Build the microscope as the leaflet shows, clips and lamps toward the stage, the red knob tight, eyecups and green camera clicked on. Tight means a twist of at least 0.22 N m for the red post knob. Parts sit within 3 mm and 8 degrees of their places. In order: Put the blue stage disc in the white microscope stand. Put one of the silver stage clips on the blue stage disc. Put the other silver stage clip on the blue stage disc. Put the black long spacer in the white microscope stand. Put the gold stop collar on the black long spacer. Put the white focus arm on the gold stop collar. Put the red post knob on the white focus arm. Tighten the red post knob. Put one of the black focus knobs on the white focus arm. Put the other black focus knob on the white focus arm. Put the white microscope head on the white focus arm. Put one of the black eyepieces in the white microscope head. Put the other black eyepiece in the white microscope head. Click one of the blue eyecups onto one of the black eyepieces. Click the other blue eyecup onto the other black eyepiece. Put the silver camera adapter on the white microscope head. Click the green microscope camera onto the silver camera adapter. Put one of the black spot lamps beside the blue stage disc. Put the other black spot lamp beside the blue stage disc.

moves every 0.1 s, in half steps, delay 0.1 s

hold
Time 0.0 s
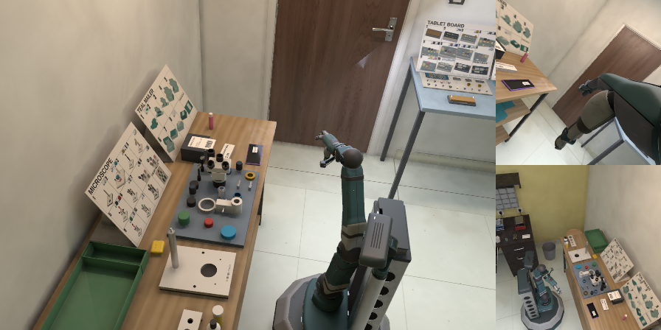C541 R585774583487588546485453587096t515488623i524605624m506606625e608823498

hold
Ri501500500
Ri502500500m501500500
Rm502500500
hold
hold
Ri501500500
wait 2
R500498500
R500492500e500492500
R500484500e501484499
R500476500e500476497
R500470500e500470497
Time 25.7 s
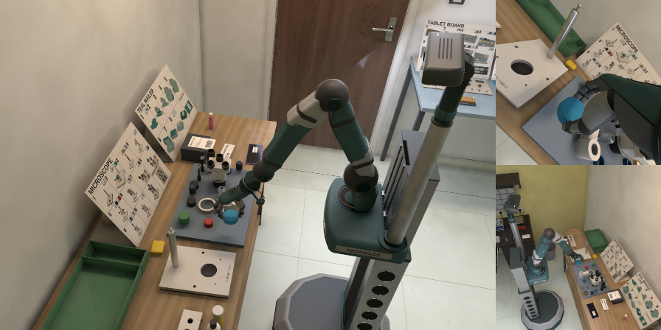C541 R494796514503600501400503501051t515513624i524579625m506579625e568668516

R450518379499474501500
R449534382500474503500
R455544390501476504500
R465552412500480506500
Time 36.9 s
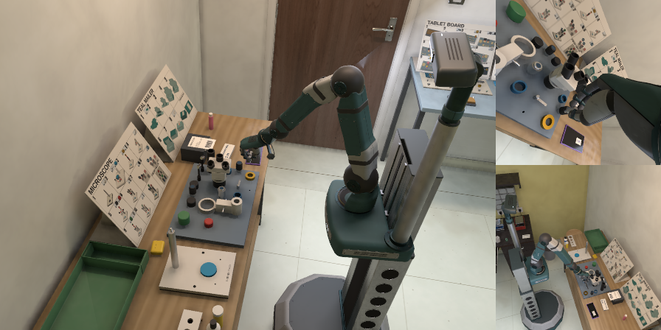C541 R513785583507596528404499529003t515538624i524557625m506554625e581665532

B500500558
B500500563
B500500567
B500500571
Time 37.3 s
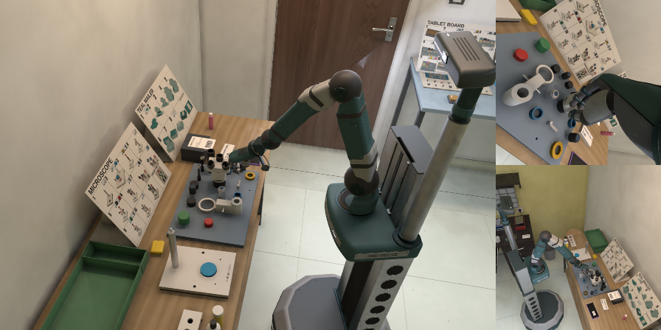C541 R501785563502596529401499511003t515538624i524557625m506554625e578665525

R500500497500498500500 B500500575
B500500578
R500498500500500500500 B500500580
B500500582
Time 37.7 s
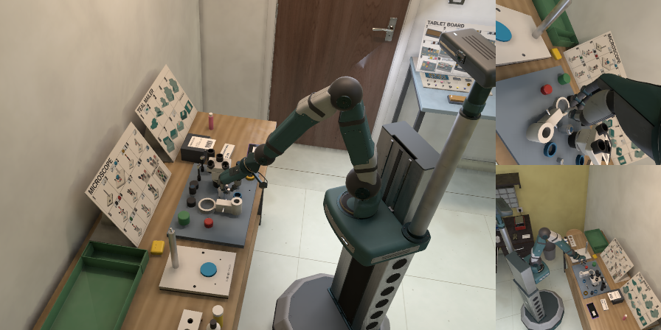C541 R492785530494596528401499484003t515538624i524557625m506554625e576665512

R500500500 B500500583
B500500583
B500500582
Ri498493498 B500500581
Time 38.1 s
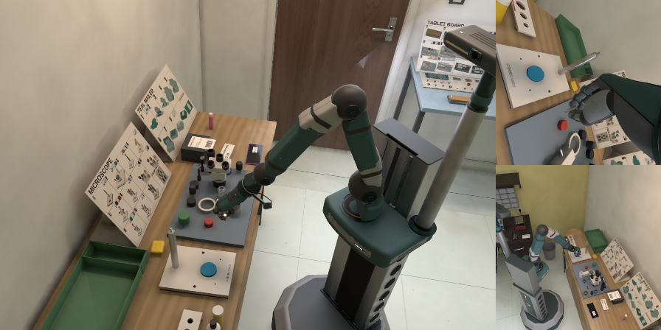C541 R491785501488596526407499463003t515538624i524557625m506554625e577665504

B500500579
B500500577
B500500574
B500500569
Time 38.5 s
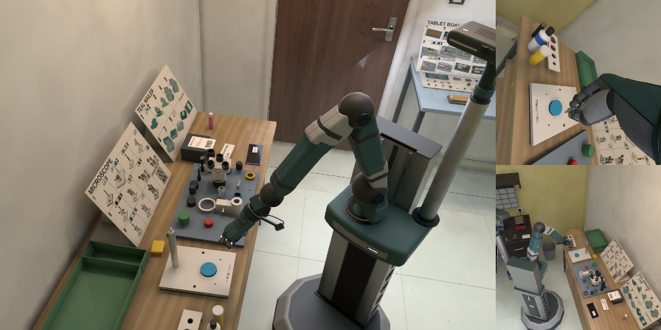C541 R498785471482596523419499441002t515537624i524556626m506554625e580665494

B500500565
B500500560
B500500555
R500500500 B500500549
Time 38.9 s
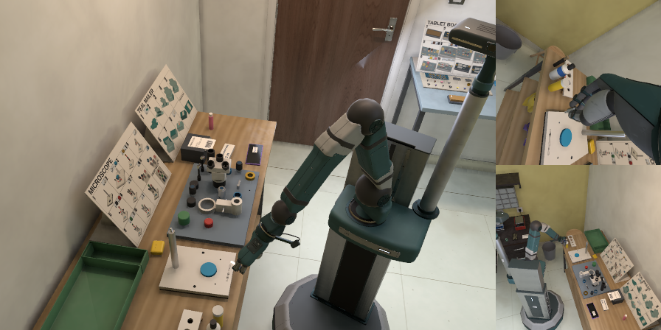C541 R509785446478596519433499426002t515537624i524556626m506554625e586665485

B500500543
B500500535
R499500501 B500500528
B500500522
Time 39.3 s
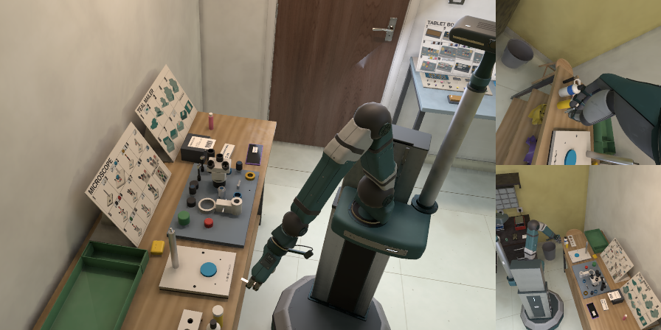C541 R517785435476596516441499419002t515537624i524556626m506554625e588665482

B500500515
hold
B496500501
B485500500
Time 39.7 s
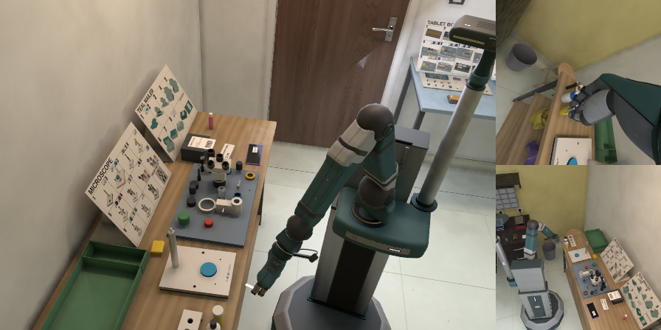C541 R519785432475596515444499417002t515537624i524556626m506554625e590665481

B472500500
R503496506 B459500499
B450500500
B443500500
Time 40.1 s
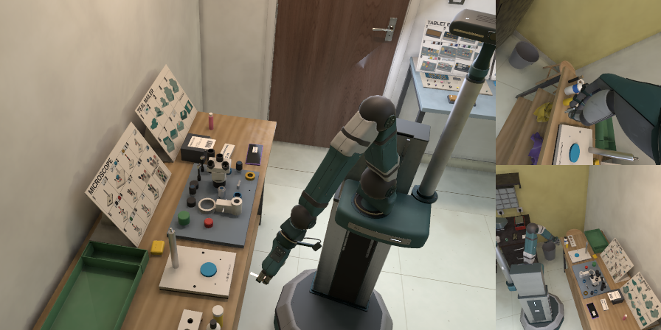C541 R524785445475596516444499417002t515537624i524556626m506554625e594665492

B440500500
B439500500
B442500500
B448500500
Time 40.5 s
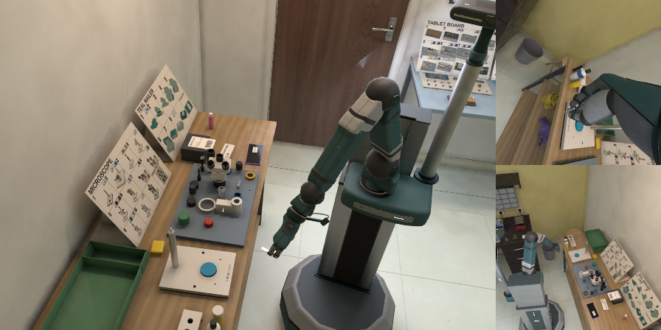C541 R534785470475596515444499417002t515537624i524556626m506554625e603665516

B457500500
B468500500
B480500500
hold
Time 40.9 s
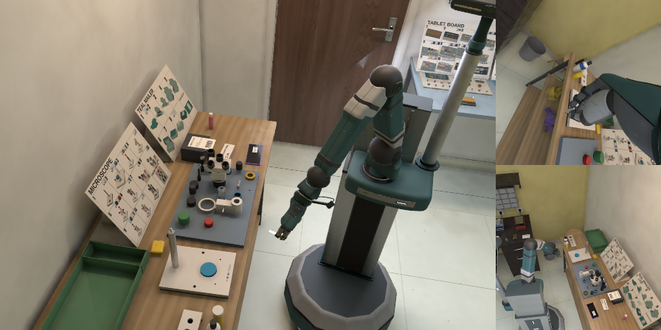C541 R540785486475596515444499417002t515537624i524556626m506554625e610665534

hold
hold
hold
hold
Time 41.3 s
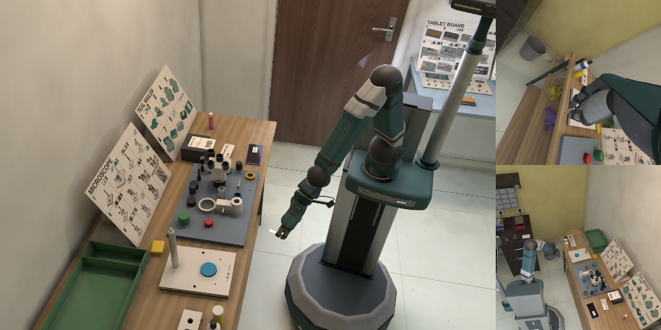C541 R540785486475596515444499417002t515537624i524556626m506554625e611665535

hold
R460508499500506500500
R419514500500510500500
R393516498499512501500
